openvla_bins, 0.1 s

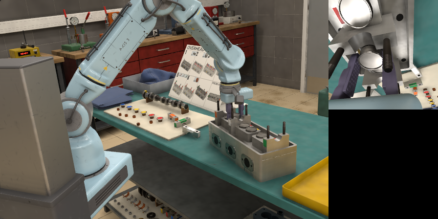R 228 23 1167, 9 94 32, -94 19 -30, 34. Base. Camera 535, -9 -94 -32

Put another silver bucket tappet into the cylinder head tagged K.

127 129 128 128 128 128 0 128 128 128
